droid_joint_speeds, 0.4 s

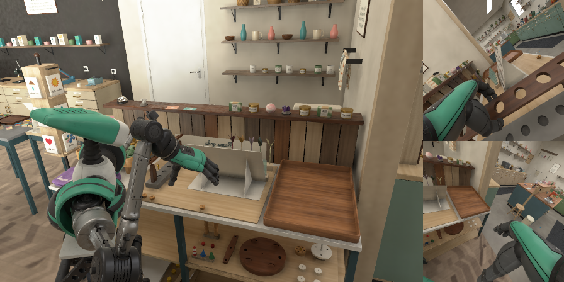R joints 91 72 -20 105 -83 115 -141, 362 -342 504, -1 26 -97, 100 0 -1, 96, tips 15 -12 123, 21 106 124, 4 106 125, -13 107 122, -28 104 102. L joints 5 55 59 63 92 -103 -73, 336 645 181, 33 -22 -92, -76 51 -40, 43, tips 15 -17 124, 24 -75 125, 6 -75 125, -10 -43 56, -22 -41 51. Torso joints 255. Base. Camera 274 -1045 924, 19 90 -40, 97 -23 -5

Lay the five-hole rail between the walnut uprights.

[0.00, 0.00, 0.00, 0.00, 0.00, 0.00, 0.00, 0.00, 0.000, 0.000, 0.000, 0.000, 0.000, 0.000, 0.000, 0.000, 0.000, 0.000, 0.000, 0.000, 0.000, 0.000, 0.000, 0.02, 0.00, -0.02, -0.08, 0.02, -0.01, -0.06, 0.71, 0.000, 0.000, 0.000, 0.000, 0.000, 0.000, 0.000, 0.000, 0.000, 0.000, 0.000, 0.000, 0.000, 0.000, 0.000, 0.000, 0.000, 0.000, 0.000]
